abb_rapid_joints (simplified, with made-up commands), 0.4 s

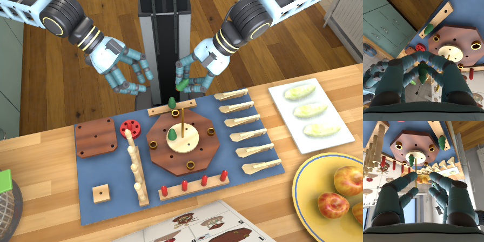R joints 77 64 -79 127 -93 47 89, 449 -72 194, 31 65 -70, -89 45 3, 22, tips 19 -19 131, 19 19 131, -19 19 131, -19 -19 131. L joints 95 51 -98 116 -73 51 111, 437 42 173, 6 -60 -80, 61 66 -45, 0, tips 19 4 130, 19 -7 131, -19 -13 130, -19 13 130. Torso joints 786. Base. Camera 886 -4 738, -51 4 -86, 8 100 0
T_ROB_R: MoveAbsJ [76.7,64.2,-78.9,127.1,-92.8,46.8,88.7], v10, fine, tool0;
T_ROB_R: g_MoveTo 21.6;
T_ROB_R: Set_thumb [18.8,-19.1,131.3];
T_ROB_R: Set_index [18.6,18.7,130.7];
T_ROB_R: Set_middle [-18.6,19.0,131.0];
T_ROB_R: Set_ring [-18.6,-19.1,131.0];
T_ROB_L: MoveAbsJ [94.7,51.5,-97.6,115.5,-73.5,51.1,111.4], v10, fine, tool0;
T_ROB_L: g_MoveTo 0.0;
T_ROB_L: Set_thumb [18.6,4.5,130.5];
T_ROB_L: Set_index [18.6,-7.1,130.9];
T_ROB_L: Set_middle [-18.6,-13.4,130.1];
T_ROB_L: Set_ring [-18.6,13.2,130.3];
Set_torso [785.6];
Set_base [0.0,0.0,0.0];

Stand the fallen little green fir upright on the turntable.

T_ROB_R: MoveAbsJ [85.3,60.5,-80.0,126.4,-99.4,61.7,110.5], v100, fine, tool0;
T_ROB_R: g_MoveTo 22.8;
T_ROB_R: Set_thumb [18.9,-19.5,130.7];
T_ROB_R: Set_index [18.6,19.7,130.7];
T_ROB_R: Set_middle [-18.6,20.0,131.0];
T_ROB_R: Set_ring [-18.6,-20.1,131.1];
T_ROB_L: g_MoveTo 0.1;
T_ROB_L: Set_thumb [18.6,-1.3,127.7];
T_ROB_L: Set_index [18.6,2.8,126.7];
T_ROB_L: Set_middle [-18.6,-6.2,127.5];
T_ROB_L: Set_ring [-18.6,5.8,127.6];
